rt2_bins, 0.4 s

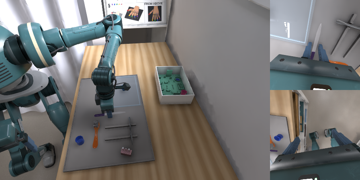R 413 54 92, 0 0 -100, 0 -100 0, 110. L 340 390 18, 0 0 -100, 95 -32 0, 24. Base. Camera 737 307 565, -62 33 -72, 46 89 1

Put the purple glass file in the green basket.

0 128 128 128 128 128 128 0 128 128 128 128 128 128 254 128 128 128
